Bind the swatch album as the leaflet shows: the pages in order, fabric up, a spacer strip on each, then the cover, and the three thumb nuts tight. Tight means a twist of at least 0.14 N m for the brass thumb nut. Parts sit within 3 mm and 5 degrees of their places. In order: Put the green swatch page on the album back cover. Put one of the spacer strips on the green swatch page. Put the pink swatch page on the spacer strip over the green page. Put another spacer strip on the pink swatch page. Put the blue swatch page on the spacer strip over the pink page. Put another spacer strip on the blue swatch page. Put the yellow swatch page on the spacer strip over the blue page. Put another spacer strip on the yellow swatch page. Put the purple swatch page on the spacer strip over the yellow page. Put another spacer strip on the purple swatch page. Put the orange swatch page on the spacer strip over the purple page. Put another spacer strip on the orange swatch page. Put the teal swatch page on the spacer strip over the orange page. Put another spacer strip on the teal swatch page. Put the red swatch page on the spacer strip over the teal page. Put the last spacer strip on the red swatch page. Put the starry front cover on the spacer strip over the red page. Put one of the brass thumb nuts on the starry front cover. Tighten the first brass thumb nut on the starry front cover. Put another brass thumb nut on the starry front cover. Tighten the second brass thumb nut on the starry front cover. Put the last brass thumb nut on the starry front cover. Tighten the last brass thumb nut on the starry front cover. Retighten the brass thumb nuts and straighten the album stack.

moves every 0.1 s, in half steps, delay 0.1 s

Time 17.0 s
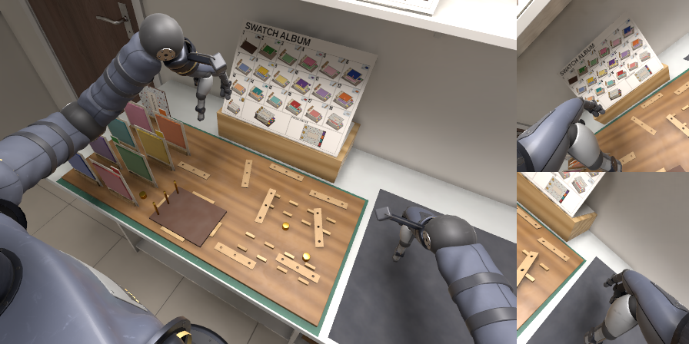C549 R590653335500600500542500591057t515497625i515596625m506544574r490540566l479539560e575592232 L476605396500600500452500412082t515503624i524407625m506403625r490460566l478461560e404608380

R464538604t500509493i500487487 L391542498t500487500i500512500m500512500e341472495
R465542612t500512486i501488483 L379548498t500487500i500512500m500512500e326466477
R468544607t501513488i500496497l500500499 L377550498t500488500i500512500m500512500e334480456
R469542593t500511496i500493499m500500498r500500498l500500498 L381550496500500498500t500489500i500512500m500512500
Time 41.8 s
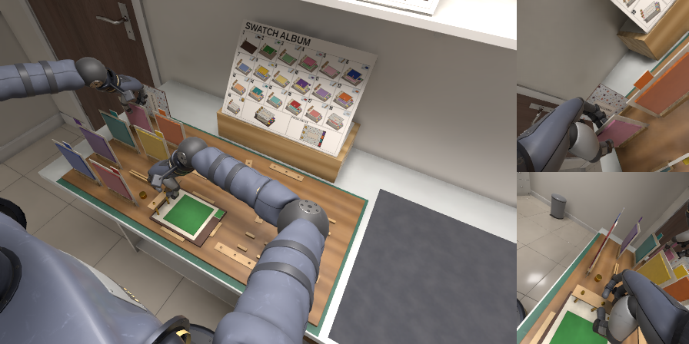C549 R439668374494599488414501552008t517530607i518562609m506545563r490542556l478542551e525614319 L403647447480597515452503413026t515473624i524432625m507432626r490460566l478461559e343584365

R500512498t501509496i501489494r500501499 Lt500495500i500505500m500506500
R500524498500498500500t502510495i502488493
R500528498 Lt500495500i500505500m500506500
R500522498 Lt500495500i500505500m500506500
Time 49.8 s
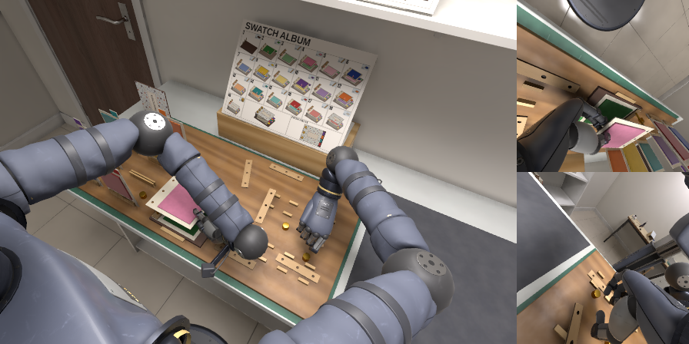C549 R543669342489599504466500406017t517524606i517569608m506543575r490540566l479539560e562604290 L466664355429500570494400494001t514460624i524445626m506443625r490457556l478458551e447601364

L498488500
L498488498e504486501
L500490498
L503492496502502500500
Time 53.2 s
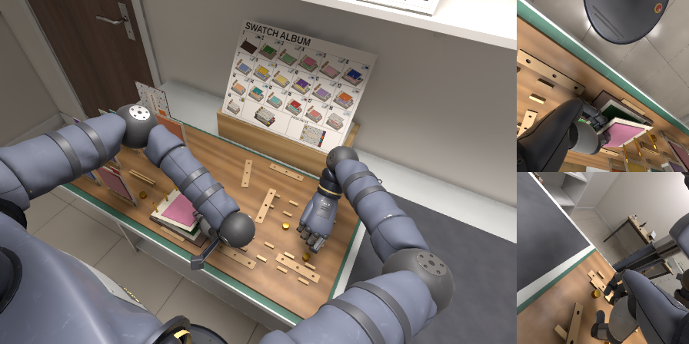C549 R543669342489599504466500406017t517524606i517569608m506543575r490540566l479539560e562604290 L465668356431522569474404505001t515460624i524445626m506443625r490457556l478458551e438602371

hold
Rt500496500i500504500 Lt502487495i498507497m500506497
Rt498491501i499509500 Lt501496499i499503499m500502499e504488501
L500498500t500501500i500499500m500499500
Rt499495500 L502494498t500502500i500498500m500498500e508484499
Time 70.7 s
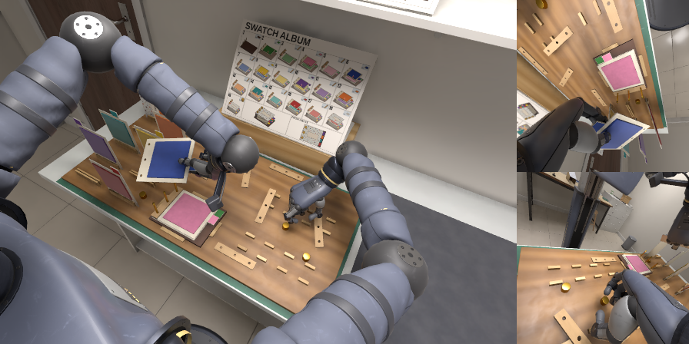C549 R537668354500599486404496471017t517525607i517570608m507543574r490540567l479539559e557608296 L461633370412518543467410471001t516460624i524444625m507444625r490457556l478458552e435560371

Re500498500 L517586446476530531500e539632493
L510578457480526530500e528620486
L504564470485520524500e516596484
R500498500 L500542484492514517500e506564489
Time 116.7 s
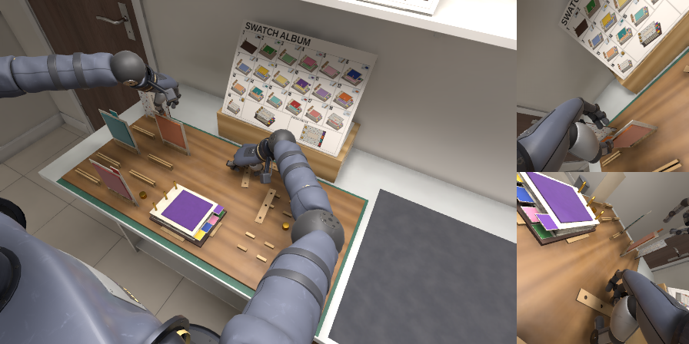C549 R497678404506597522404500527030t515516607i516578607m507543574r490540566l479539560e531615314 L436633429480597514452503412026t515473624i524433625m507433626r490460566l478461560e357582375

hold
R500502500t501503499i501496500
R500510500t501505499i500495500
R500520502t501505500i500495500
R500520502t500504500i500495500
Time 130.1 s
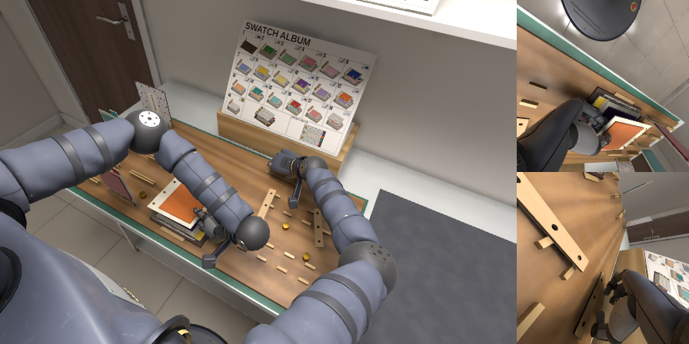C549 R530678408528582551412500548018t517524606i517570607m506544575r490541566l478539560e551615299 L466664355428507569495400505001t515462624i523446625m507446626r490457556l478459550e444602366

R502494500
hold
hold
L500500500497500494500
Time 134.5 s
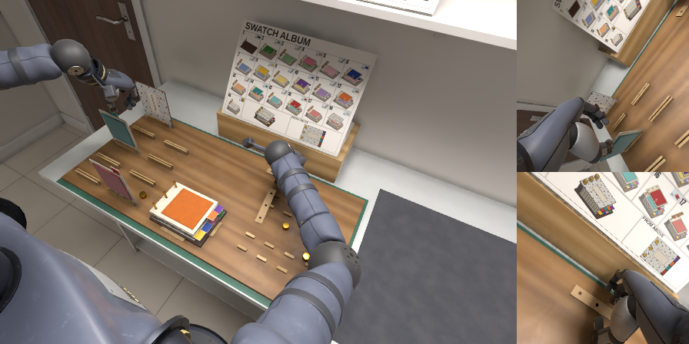C549 R527677403500600500550500587031t516515607i516579607m506544575r490541566l478539560e539625304 L403631425474596510442493419026t515474624i524433625m507432625r490460566l479461560e336580359

L444514525505482480500
R502502500 L468510512504488488500
L487506504503494494500
hold
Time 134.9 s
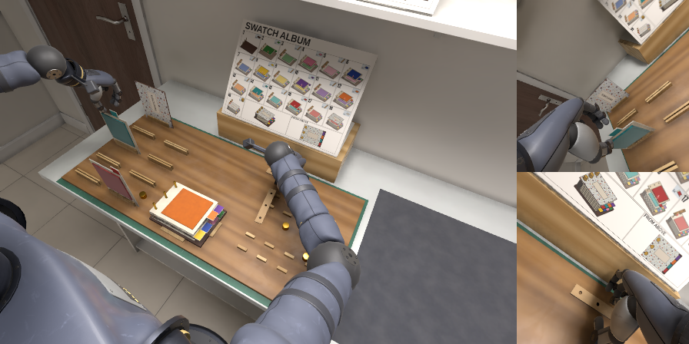C549 R528678403500600500550500587031t516515607i516579607m506544575r490541566l478539560e539625304 L393634430486598511453503412026t515474624i524433625m507432625r490460566l479461560e328583349

hold
hold
R500510502t501505499i501495500
R502522502
R502524502i500495500
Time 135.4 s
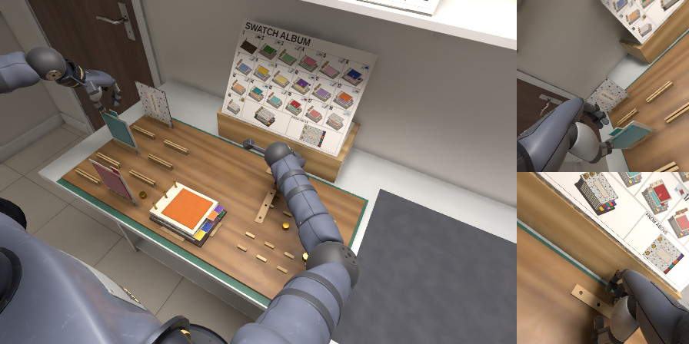C549 R528679403500600500550500587027t516518607i516576608m506544575r490541566l478539560e539625304 L393634430486598511453503412026t515474624i524433625m507432625r490460566l479461560e328583349

R500518500t500504500i500495500
R498510500i500495500
R500504500i500495500
Rt500502500i500495500
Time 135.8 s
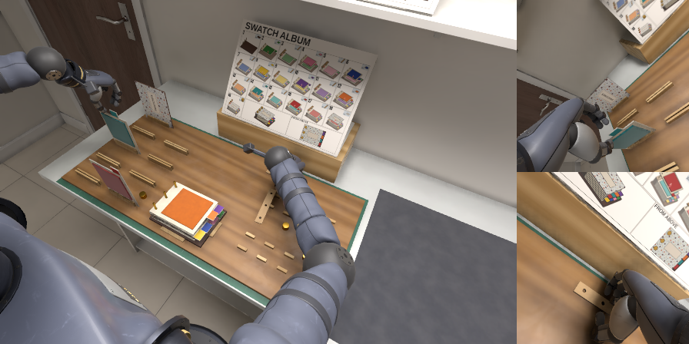C549 R528683404500600500550500587020t516522607i517570607m506544575r490541566l478539560e537627304 L393634430486598511453503412026t515474624i524433625m507432625r490460566l479461560e328583349

Rt501503500i501495500
Rt501503500i501495500
Rt501504500i501495500
Ri500495500
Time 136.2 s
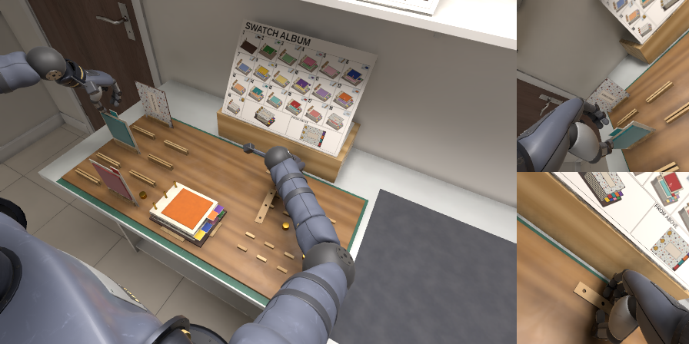C549 R528683404500600500550500587014t517525607i518565608m506544575r490541566l478539560e537627304 L393634430486598511453503412026t515474624i524433625m507432625r490460566l479461560e328583350

Rt500504500i500495500
Rt500504500i500495500
Rt500500499i500499499
Rt500503498i501497498m500500498r500500499l500500499
Rm500500497r500500497l501500497
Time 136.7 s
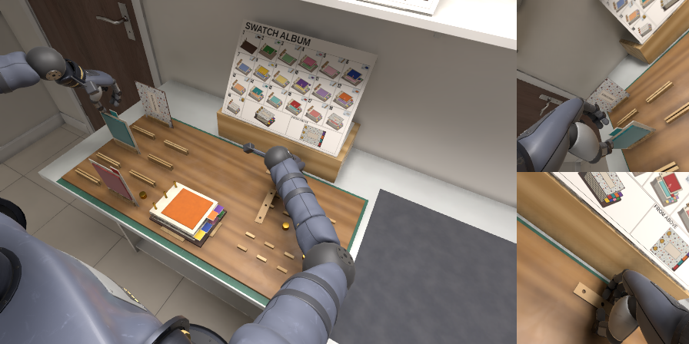C549 R528683404500600500550500587010t517528607i518561608m506544574r490541566l478539560e537627304 L393634430486598511453503412026t515474624i524433625m507432625r490460566l479461560e328583350

R500498500t500504498i501495498m500500497
R502494500t500504498i501494498m500500497r500500497l501500497
R500488500500498500500i501493497m500500497r500500497l500500497
R498482498500496500500t500504498i501492497m500500497
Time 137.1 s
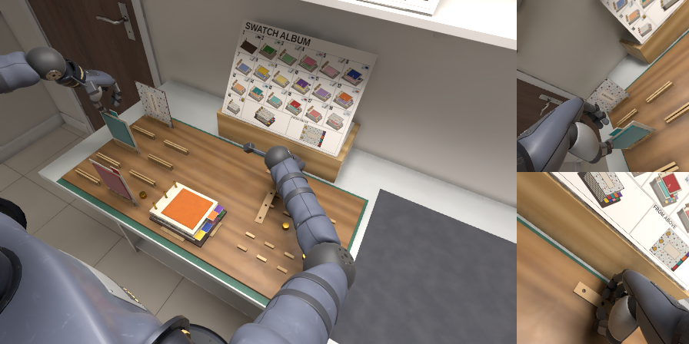C549 R528682403500600500549500587008t518530607i518562608m506544570r490540562l479539556e538626304 L393634430486598511453503412026t515474624i524433625m507432625r490460566l479461560e328583350

R481476491500486502500t500505497i501491496m500500497r500500497l500501498
R452474483500470502500
R425472474500458502500m500500497r500501497l501501498e522496483
R402466465500450502500e520494485
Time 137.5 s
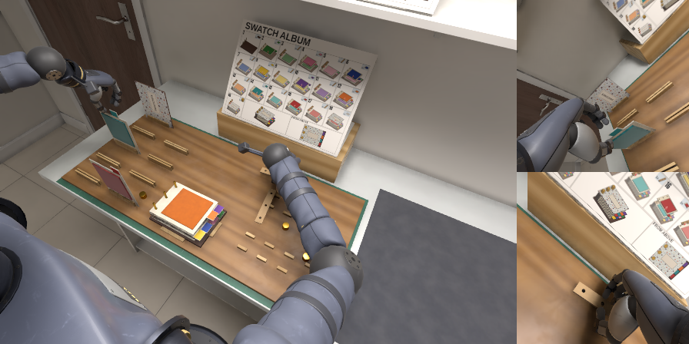C549 R521677401499600500535500594008t518529607i518562609m506544567r490540559l479540554e540626302 L393634430486598511453503412026t515474624i524433625m507432625r490460566l479461560e328583350

R392460463499446504500m500500497l500501498e515492492
R388460463497446504500r499501498
R392462463497446504500
R393464468497446504500m500501499r499501499l500501499
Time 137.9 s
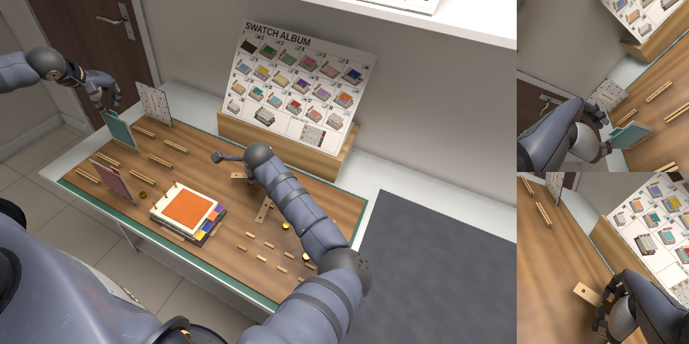C549 R495668392497600499492501600008t518529607i518562609m506544564r490542557l479541551e543624301 L393634430486598511453503412026t515474624i524433625m507432625r490460566l479461560e328583350

R395466470498446502500
R397470470498446502500
R399478468496446501500
R399480468497446504500
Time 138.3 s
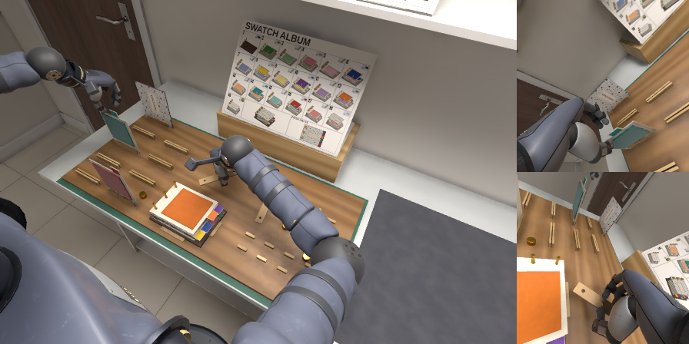C549 R475662386498600496457502590009t518529607i518562609m506545563r490542556l478542551e540622304 L393634430486598511453503412026t515474624i524433625m507432625r490460566l479461560e328583350

R397488468497446504500
R392496465497446504500e453494534
R395502468499450504500e449496532
R407506473501458504500
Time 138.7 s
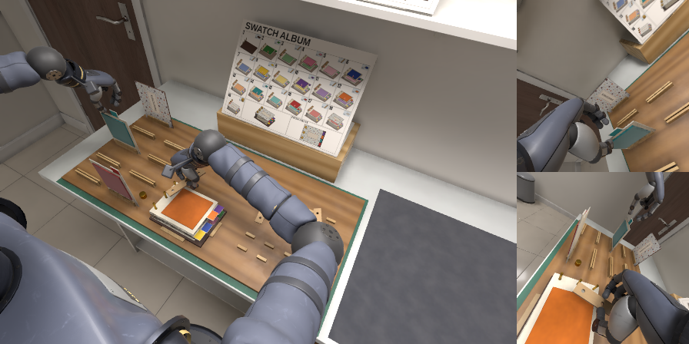C549 R452660378498600494425502566009t518529607i518562609m506545563r490542556l478542551e532621311 L393634430486598511453503412026t515474624i524433625m507432625r490460566l479461560e328583350

R432506481501468504500
R461506487499480504500e480494513
R485508494500490502500e497488510
R496506497e503488504
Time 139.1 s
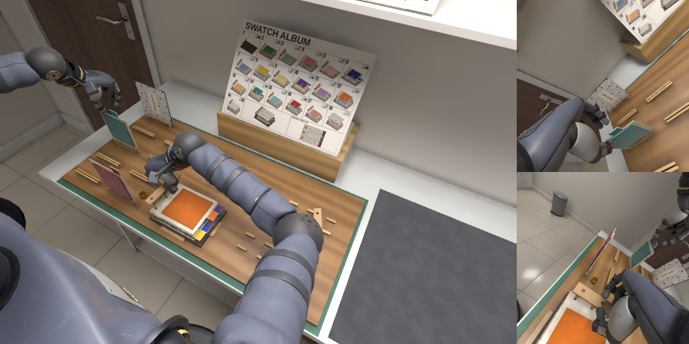C549 R440662374497600494413501549009t518529607i518562609m506545563r490542556l478542551e523620316 L393634430486598511453503412026t515474624i524433625m507432625r490460566l479461560e328583350

R500506500e504494501
R502506500
R500506500
R500504500
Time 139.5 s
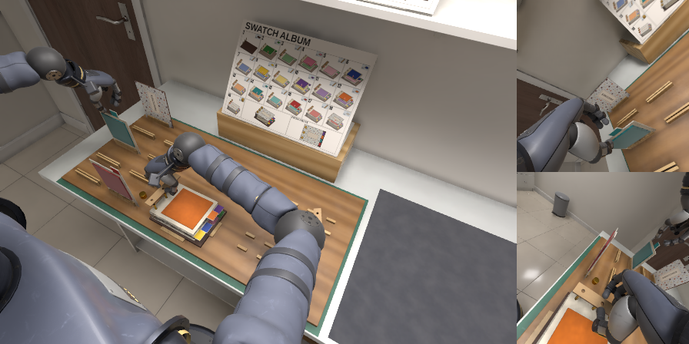C549 R439663374497600494412500548009t518529607i518562609m506545563r490542556l478542551e524619316 L393634430486598511453503412026t515474624i524433625m507432625r490460566l479461560e328583350

hold
hold
R502500500500498500500 L500502500
R502504500496494503500e501490504 L500514500500502498500
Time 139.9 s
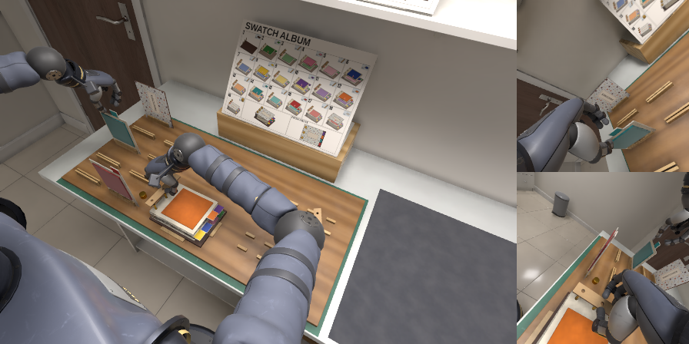C549 R439663374497600494412500548009t518529607i518562609m506545563r490542556l478542551e524619316 L393634430486598511453503412026t515474624i524433625m507432625r490460566l479461560e328583350

R500508500491490507500e499482510 L500530498
R500508500493494505500e499486508 L498550498502502500500
R500508500e501488506 L500562498
R500506500e503488504 L502550498
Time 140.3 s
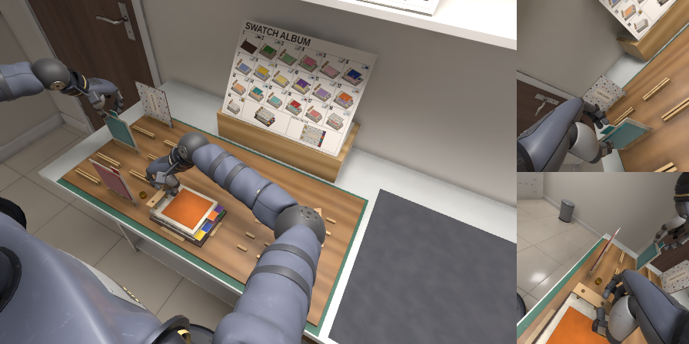C549 R439665374494599489410499544009t518529607i518562609m506545563r490542556l478542551e524617317 L393642430486598512451504413026t515474624i524433625m507432625r490460566l479461560e328583349

R502506500500500500500e501490504 L502530498
R502506498e502494502 L500514498
R500508498e500502500
R500508498 L500500500
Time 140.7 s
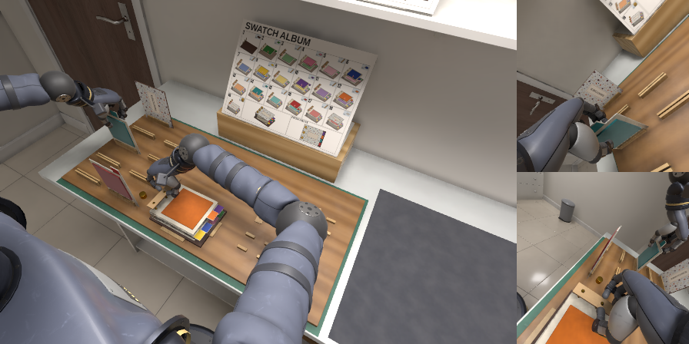C549 R440667374494599489410500544009t518529607i518562609m506545563r490542556l478542551e524615318 L393648430486598512451504413026t515474624i524433625m507432625r490460566l479461560e329584350

R500506500
R500504500
Rt498505497i502491495r500501499
hold
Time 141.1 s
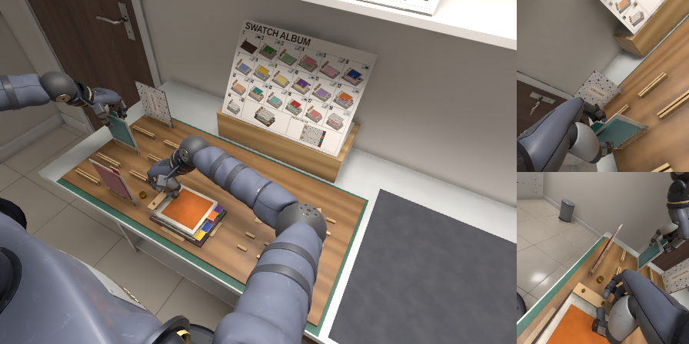C549 R439668374494599489410499544009t518529607i518562609m506545563r490542556l478542551e524616318 L393648430486598512451504413026t515474624i524433625m507432625r490460566l479461560e329584350

hold
R500510500t498508496i502488494 Lt500496500i500505500m500505500
R500520498i502488493
R502522498t499509495 Lt500496500i500505500m500506500
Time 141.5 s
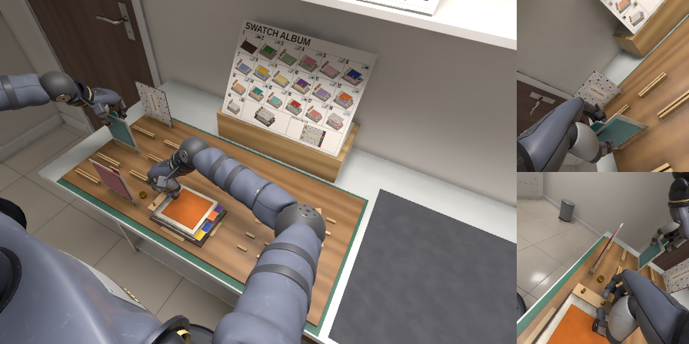C549 R439669374494599489410500544009t518529607i518562608m506545563r490543556l478542551e524616318 L393648430486598512451504413022t515472624i524435625m507435626r490460566l479461560e329584350

R502518500 Lt500496500i500505500m500506500
R500512500 Li500505500m500506500
Lt500496500i500505500m500506500
Rt501510495i502489495 Lt500496500i500506500m500506500
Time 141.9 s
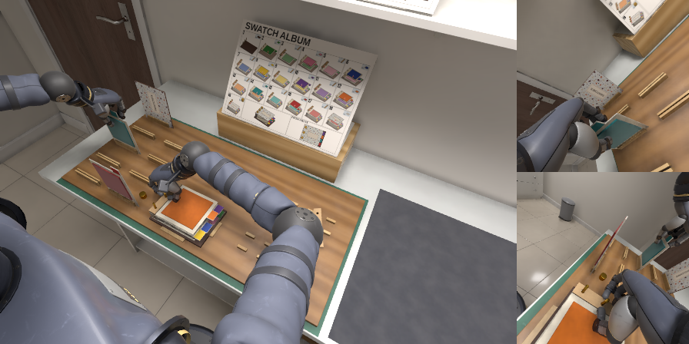C549 R439672374494599489410500544008t517530607i518560607m506545563r490543555l478542551e523618317 L393648430486598512451504413010t515467624i524442626m507442626r490460566l479461560e329584350

Lt500496500i500506500m499501499
Lt500496500i500500499
Rt501507497i502491496 Lt500496500
Rt500502499i501497499 Lt500496500
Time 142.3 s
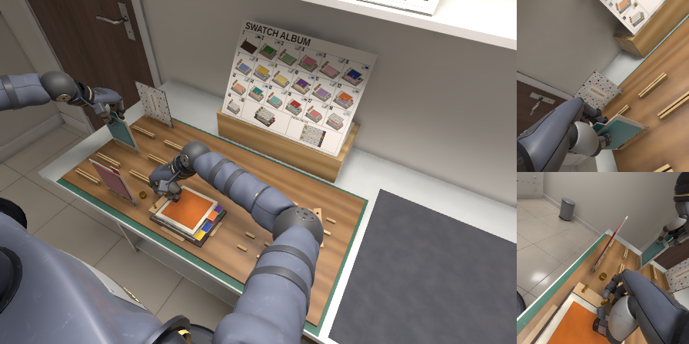C549 R439672374494599489410500544007t518531607i518561608m506545563r490543555l478542551e523618317 L393648430486598512451504413005t515463624i524443626m506443625r490460566l479461560e329584350

Rt500499500i500500499
Rt500497500i499502499 Lt500495498i499505499m500504498r500499499l500500499
Rt500496500i499503499 Lt501489496i498508498m500507497r500500497l500500498
Rt499494502i499505500 Lt502484493i498510497m500510496l501500497
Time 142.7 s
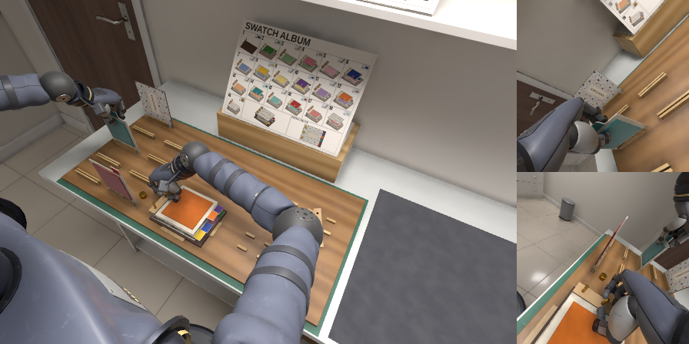C549 R439672374494599489410500544009t518530606i518562608m506545563r490543555l478542551e523618317 L393648430486598512451504413003t515461624i524443625m506443625r490460566l479461559e329584350

Rt499492502i499507500m500499505r500498504l500498504 Lr500500497
Rt499491502m500498507r500499503l500499503 Lt502484493i498510496r500500497l501499497
Rt499492501m500498508r500498507l500498505
Rt499493500m500500506r500499504 Lr500500497l500500498
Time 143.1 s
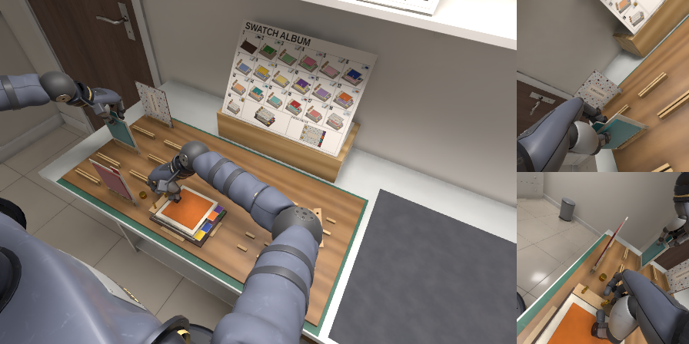C549 R439672374494599489410500544016t517525606i517569608m506543569r490542559l478540554e523618317 L393648430487598512451504413001t515460624i523444625m507444625r491460562l480461556e329584350

R504502499l500500502 Lr499500497l500500498
R504498499m500501502r500500504l501500504
R504492499t500495501r500499503l501499503 L500496498t501486495i499508497r500499498l500499498
R504478499t500495501m500500501r500500502 L500482498
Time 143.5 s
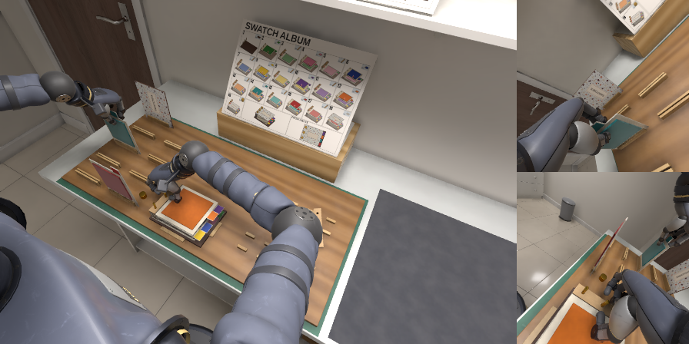C549 R439672374495599489410500544022t516520606i517570608m506544574r490540565l479539559e523618317 L393648430486598512451504413000t516459623i523444625m507444625r490460558l479460553e329584350

R502464500t500502500r500500501l500500501 L502466498
R506458499t500505500 L509458493499506506500m499509495r500499499l500499499
R515456494502496500500 L519464482496510516500
R542460487502492500500 L542470475494518527500
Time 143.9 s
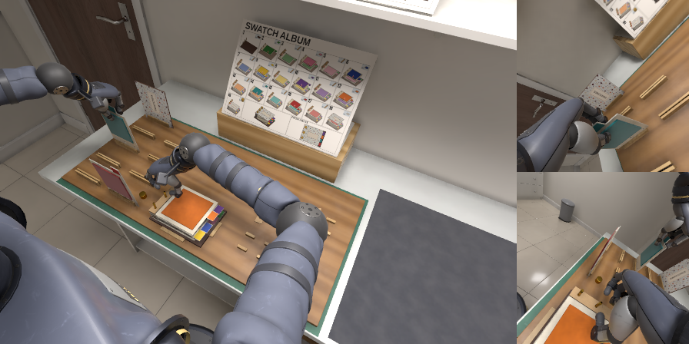C549 R440665374494599490410499544019t516522607i517570608m506543574r490540566l479539560e525615318 L394642429483598512449502414001t516460624i524444625m507444625r490459557l479459552e329584350

R575464482504490501500e564480474 L565472468495526540500r499499499l500499499e545480552
R600472477504488501500e578482460 L578474458494528546500e560474565
R615478473504488501500e579488450 L582474448494528546500e572472566
R619490472504488499500 L585482441492528545500e587472570
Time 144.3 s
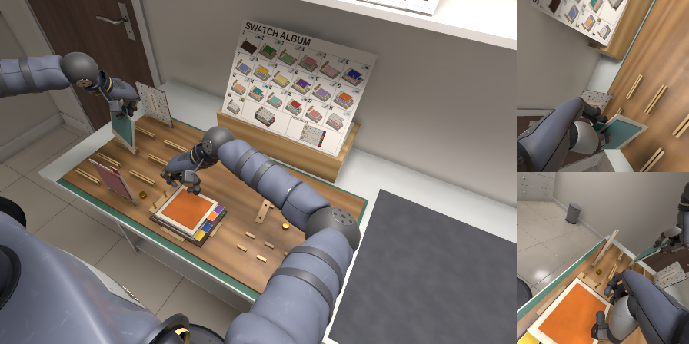C549 R457658370495600492407498536018t516524606i517570608m506543574r490540566l479539560e537611313 L407636421458590513436481425001t516460624i524444625m507444625r490458556l478458551e337580360

R617502471502486498500 L587486441492530545500e602472570
R615514471502486498500 L589494441492530545500e612472565
R613524471502488498500 L589502439490530543500e624474557
R613530469500490498500 L585508435490530543500e631478546
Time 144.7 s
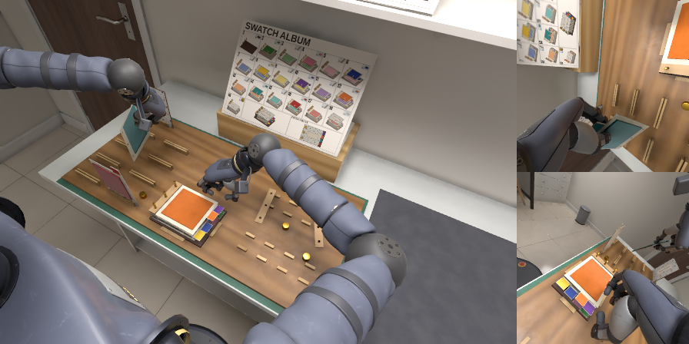C549 R483659364497600495404498527018t516524606i517570608m506543574r490540566l479539560e552611300 L424633409434573520432455442001t516460624i524444625m507444625r490458556l478458551e358574375

R613530471500490498500 L582514428488528545500e636486536
R613532471502490498500 L577522425488528545500e640496525
R613536471502490498500 L571530423486530543500e638506512
R609538468503490496500 L567538420484530542500e639502498
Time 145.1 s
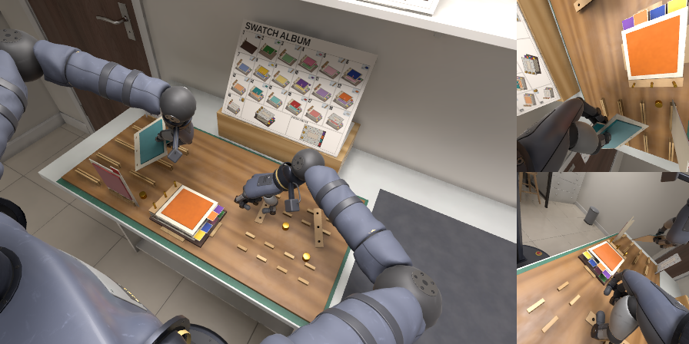C549 R508666358498600497402498520018t516524606i517570608m506543574r490540566l479539560e561612287 L441636394419550531441429462001t516460624i524444625m507444625r490458556l478458551e387571383

R605536466503492496500 L563544422484530542500e643504485
R608534462502492498500 L559546423485528540500e632530477
R608530460502492498500 L555546421485528540500e621552470
R596528464502492498500 L549548420484530542500
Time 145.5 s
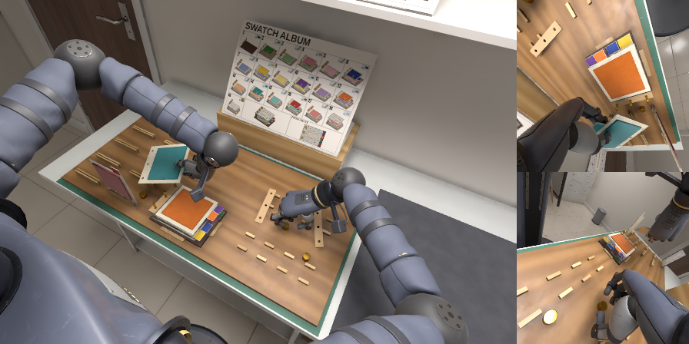C549 R532673351499600499401499514018t516524606i517570608m506543574r490540566l479539560e566613276 L455644378415528545461410483001t516460624i524444625m507444625r490458556l478458551e417574381

R579522468 L541548421485528540500
R556516477500496498500 L534546426485524536500
R532510486 L527542437488522531500e562570456
R513504496 L516532454491516521500e539562467
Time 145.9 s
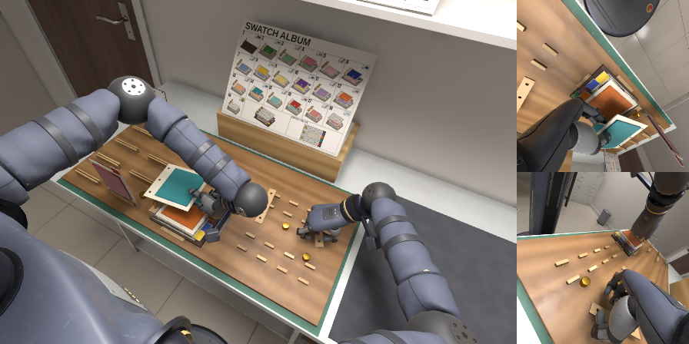C549 R547678345500600500400500510018t516524606i517570608m506543574r490540566l479539560e568613270 L464654362420509560487401499001t516460624i524444625m507444625r490458556l478458551e440587372

L508522471494510513500e523540477
L504514486e512518487
L501510496e503510496
L498506498e498508500
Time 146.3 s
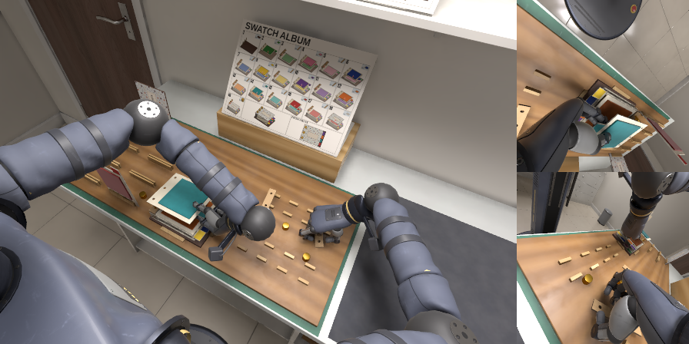C549 R548678345500600500400500510018t516524606i517570608m506543574r490540566l479539560e568613270 L466658357424505564496400503001t516460624i524444625m507444625r490458556l478458551e446596367

L498506500
hold
L500504500t501483493i498508497r500499499
hold
